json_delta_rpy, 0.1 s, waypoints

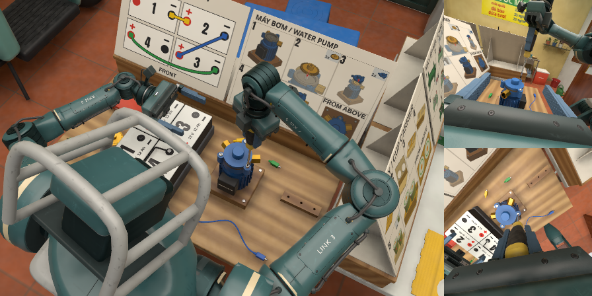R 438 -61 314, 1 -1 -100, -44 -90 0, 29. L 466 128 244, 0 -100 0, -100 0 0, 110. Base. Camera -98 -231 1163, 48 22 -85, 47 -88 3

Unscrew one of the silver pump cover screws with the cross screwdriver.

{"right": {"position": {"x": 0.7, "y": -2.2, "z": -5.0}, "rotation": {"roll": 0.4, "pitch": 0.3, "yaw": 15.0}, "grip": 0.00}, "left": {"position": {"x": -0.4, "y": -0.9, "z": 0.1}, "rotation": {"roll": -0.1, "pitch": -0.3, "yaw": -0.3}}, "base": {"forward": -0.2, "left": 0.0, "turn_left": 0.0}}
